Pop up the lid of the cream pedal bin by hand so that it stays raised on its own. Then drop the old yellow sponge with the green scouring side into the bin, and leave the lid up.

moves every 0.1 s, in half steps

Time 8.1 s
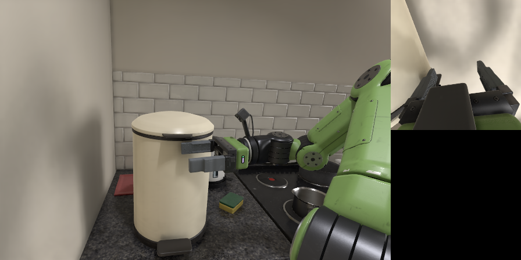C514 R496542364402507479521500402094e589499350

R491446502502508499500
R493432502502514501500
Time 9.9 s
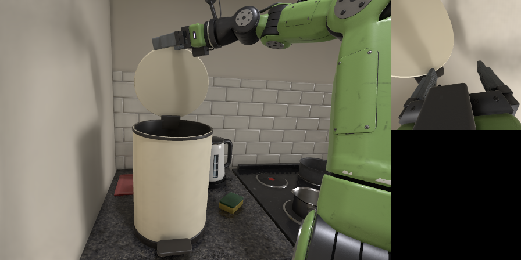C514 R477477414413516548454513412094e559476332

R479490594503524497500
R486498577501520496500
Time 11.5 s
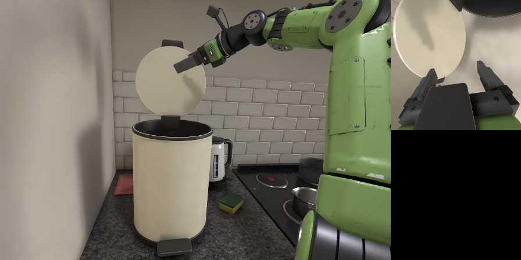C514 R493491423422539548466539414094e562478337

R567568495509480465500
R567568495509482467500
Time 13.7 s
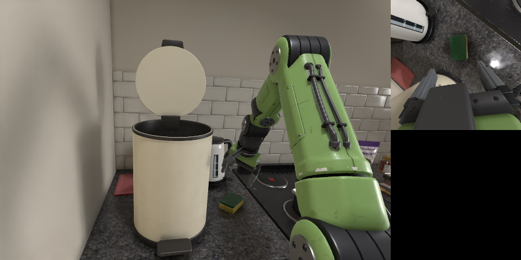C514 R543588428495592539584525451094e547491357

R496572515507490475500
R497552512504494485500
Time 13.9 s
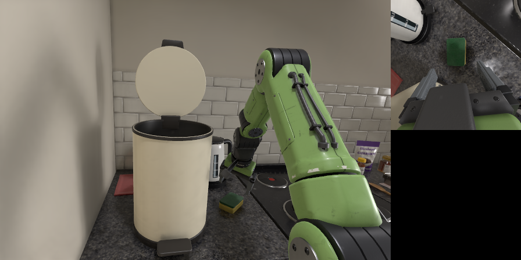C514 R543597430502591541588518455094e542495361

R500526506504498493500
hold
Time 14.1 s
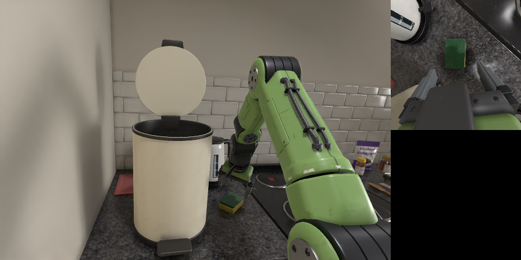C514 R543600431505591542589515457094e541498363

hold
hold
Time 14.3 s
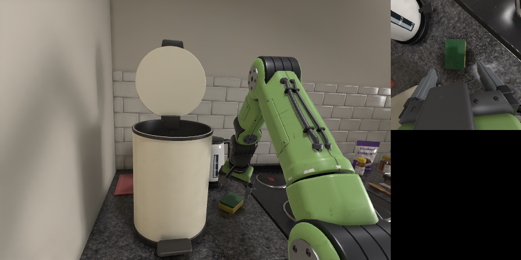C514 R543600431505590543589515457094e541498363

R500514506e509514513
R502530515e510528523
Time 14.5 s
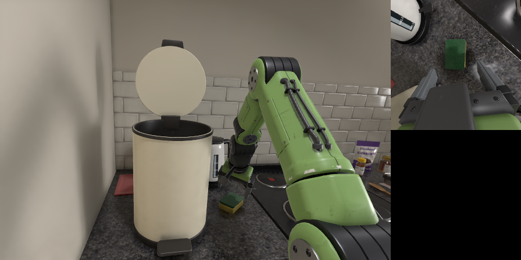C514 R542602431505590543589516457094e541499364

R506544524e506540531
R506548526500498500500e502546533
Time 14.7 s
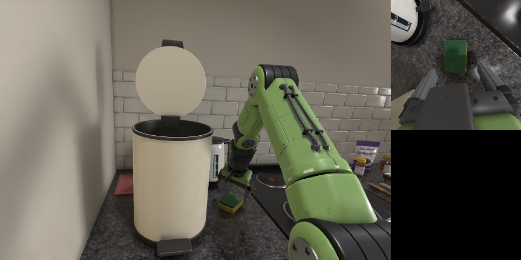C514 R543606434505590542589515456094e542503367

R506550526e502550532
R506548524e503550530
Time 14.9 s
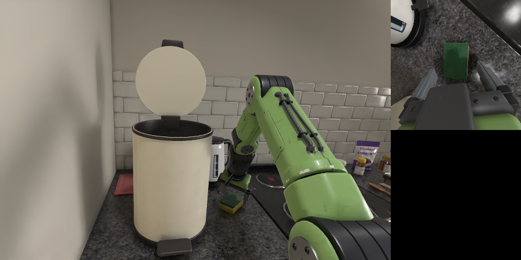C514 R543612437505591542589515457094e542508371

R505542520e502544523
R504528516e502532517
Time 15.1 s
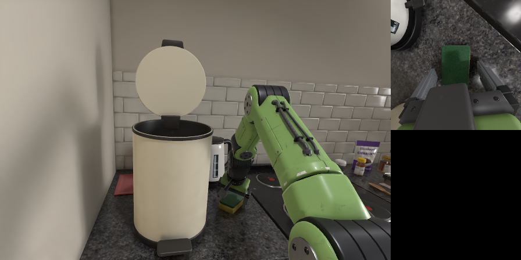C514 R544617440505591542589515457094e542513373

R504514507e502518509
R502502501e501504502
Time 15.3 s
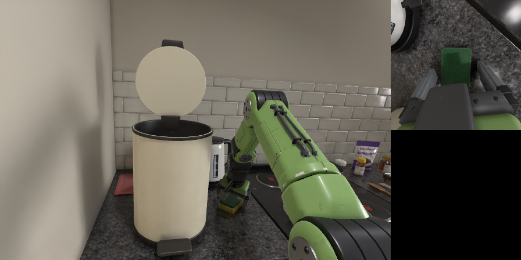C514 R544619441505591542589515457094e543515375

hold
hold
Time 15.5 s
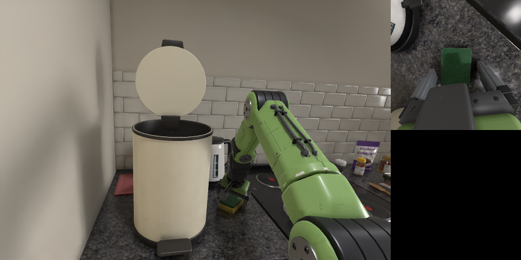C514 R544619441505590542589515457094e543515375

R501498498499500502500
hold
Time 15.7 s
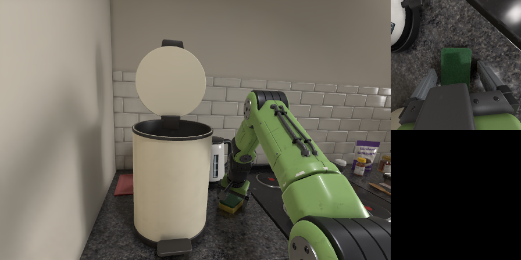C514 R544619441504591542589516457094e543515375

R501496498500500500460
R501496496500500500460
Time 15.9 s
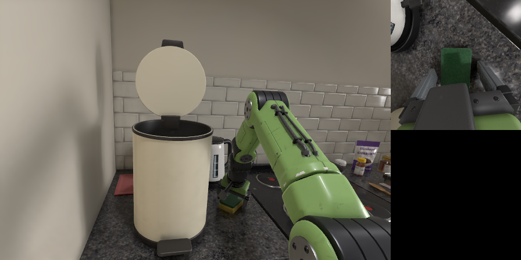C514 R544619441504591542589516457094e543515375

R501496496500500500460
hold
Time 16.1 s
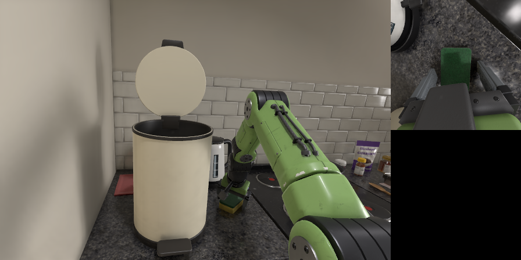C514 R544619441504591542589516457090e543515375

R501498498500500500460
R501498498500500500462
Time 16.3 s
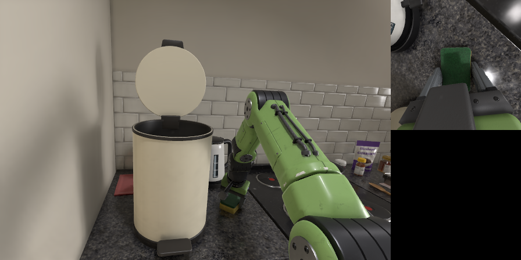C514 R544619441504591542589516457062e543515375

hold
hold
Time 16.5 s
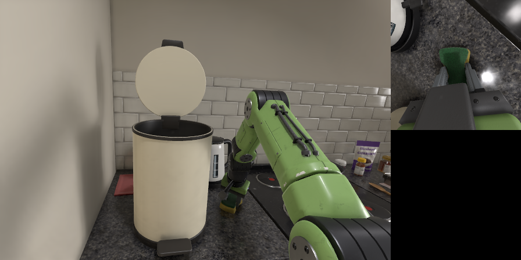C514 R544619441504591542589516457040e543515375

hold
hold
R501490496
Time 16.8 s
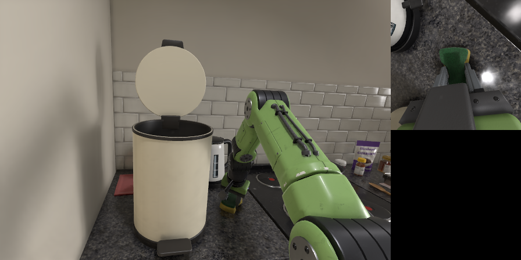C514 R544619441504591542589516457040e543515375

R502470494
R501444490499498502500
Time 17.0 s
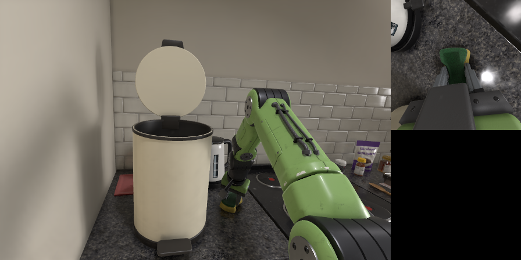C514 R544616441504591542589516457039e543513374

R503420488
R504408486499498504500
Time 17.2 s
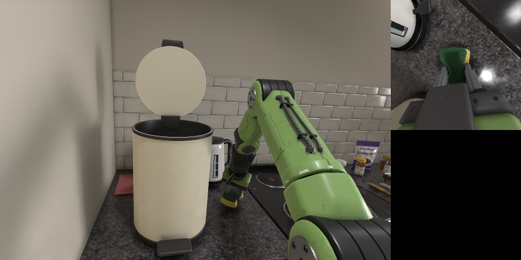C514 R544609440503591542589516458039e544507370

R504408486499496504500
R501422488
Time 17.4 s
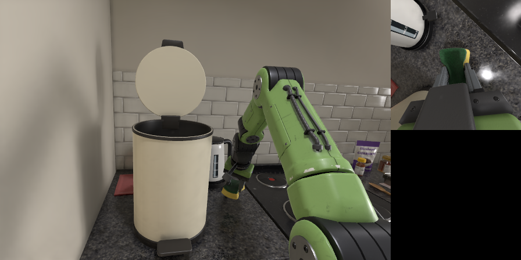C514 R545599438501591542590518459039e545501366

R502444492498498501500
R502466494
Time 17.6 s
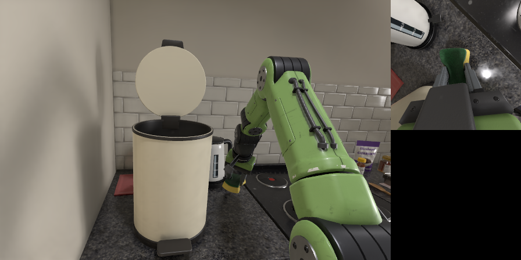C514 R545593438501591541590518460039e546497363

R501484496
R501494498
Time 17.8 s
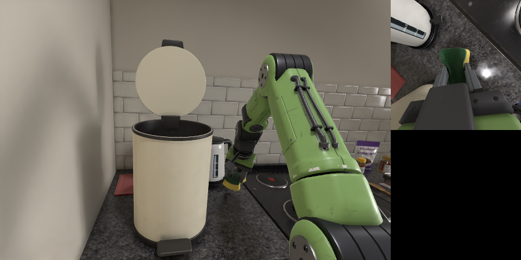C514 R545591437500591541590518460039e546496363

hold
hold
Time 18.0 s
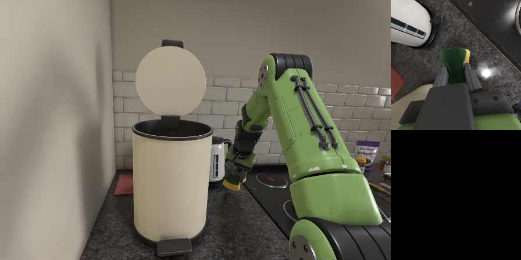C514 R545591438500591541590518460039e546496363

R502472494499500502500
R500446492
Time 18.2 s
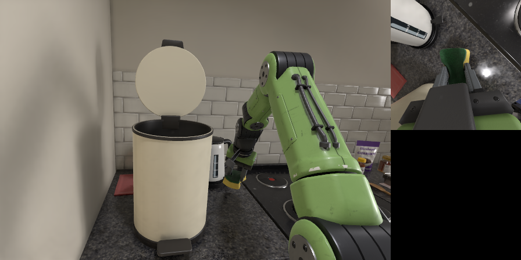C514 R545588437500591541590518460039e546496362

R497416489501498504500
R493400486499496504500
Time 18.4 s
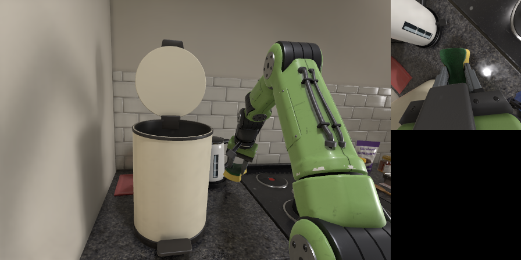C514 R544579436498591541590520460039e547492358

R490388485499496504500
R485386486497496503500
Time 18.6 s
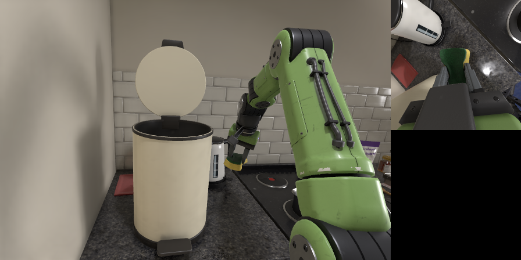C514 R543567435496591540590520462039e547487353

R481386487497498503500
R479388486497498503500
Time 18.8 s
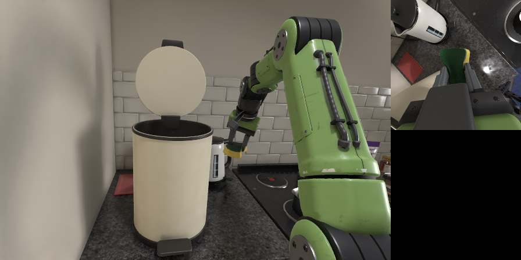C514 R541555433495592539590521462039e547484349

R473390485497498505500
R467392483498496506500
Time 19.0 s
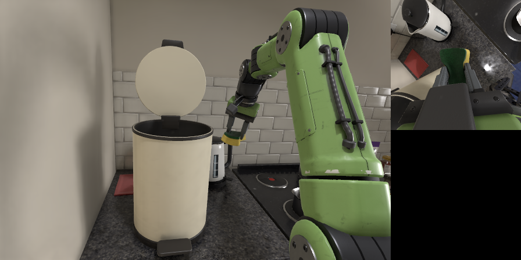C514 R538544432493592538590522462039e547482346

R458396481499498504500
R443402479497498503500
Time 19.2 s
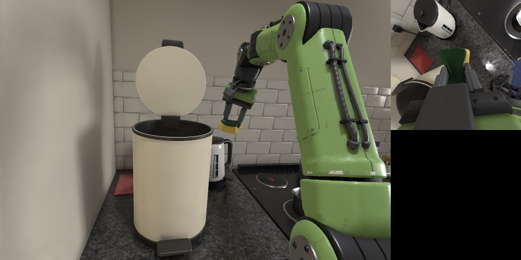C514 R533533430492592538590523463039e546480343

R429414477497498505500
R416430474
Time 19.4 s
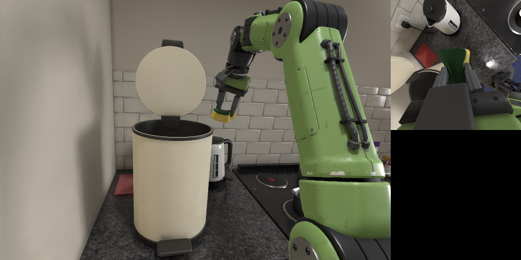C514 R525525428490592537590525464039e544480343

R404450471499498504500
R397468467498498506500
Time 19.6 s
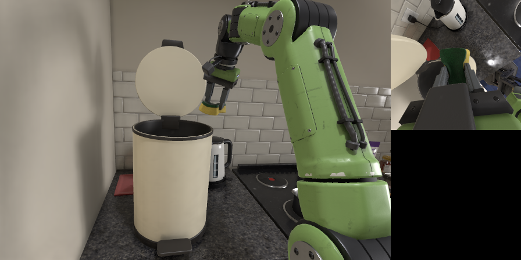C514 R514520425488592536590525464039e539480342

R399490461497498505500
R402510458498498506500
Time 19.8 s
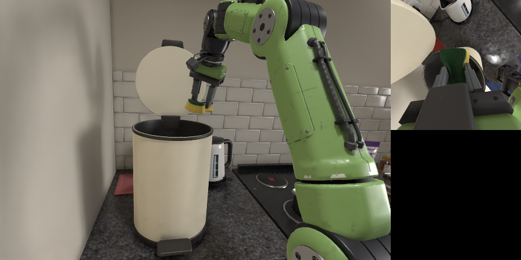C514 R503520421486593535590527464039e535480341

R411536454498498506500
R423558455500498508500
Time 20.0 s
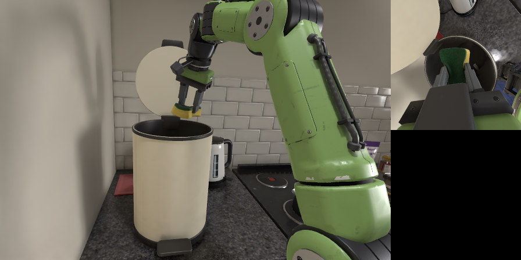C514 R494525416484592535589528465039e532479338

R440574461
R456580470498498506500
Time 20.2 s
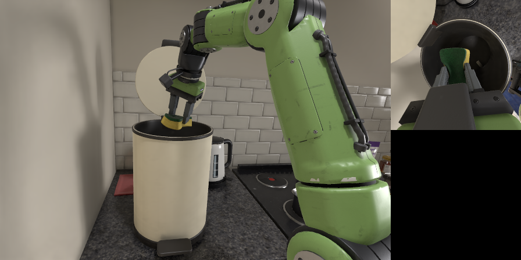C514 R488534412482592535589530465039e531478336

R475570485
R489550495499500504500
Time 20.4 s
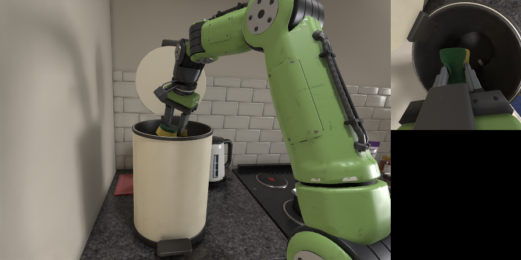C514 R486541411481592534588531465039e531478336

R496524499
hold
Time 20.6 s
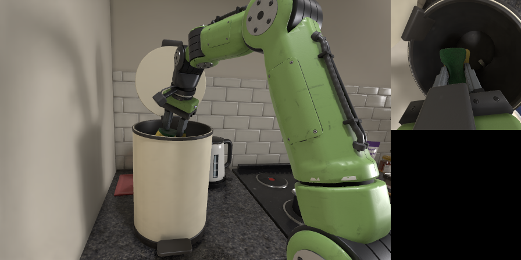C514 R485543411480592534588532465039e531479336

hold
hold
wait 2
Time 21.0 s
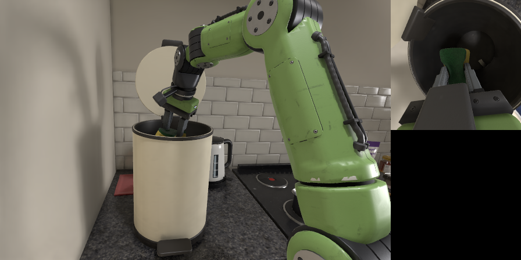C514 R485543411480592534588532465039e531479336

R506498500
hold
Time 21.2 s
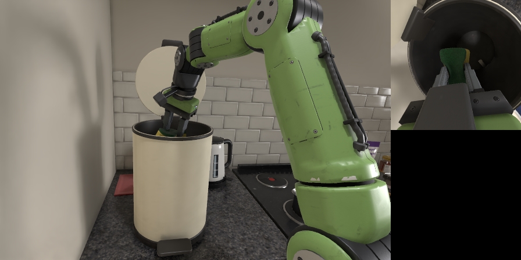C514 R485543411480592534588532465039e531479336

hold
hold
R502490499500500500540
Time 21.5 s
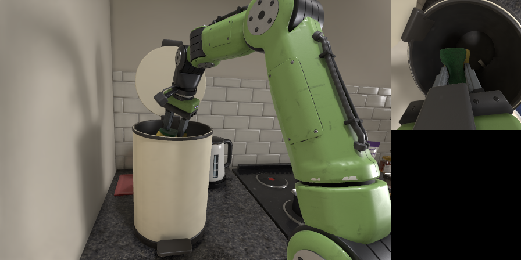C514 R486543411480592534588532465039e531478336

R503484497500500500540
R503480497500500500540
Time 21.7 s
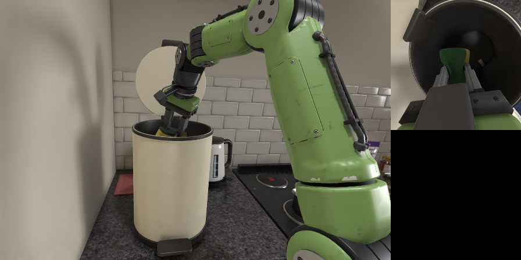C514 R486541411480592534588532465039e531478336

R501480496500500500540
R501480496500500500540
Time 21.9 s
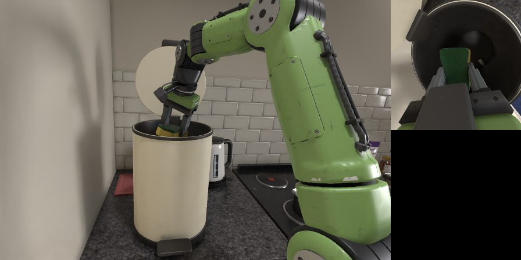C514 R486540411480592534588532465060e531478336

R501478496502500501534
R500472494
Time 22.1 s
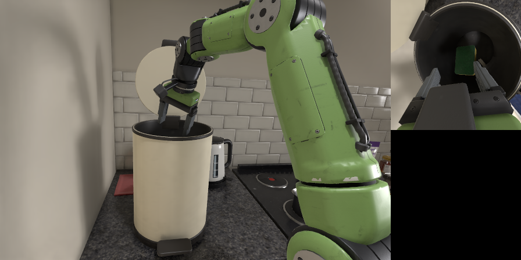C514 R486538411480592534588532465079e531478335

R497460489
R494442476
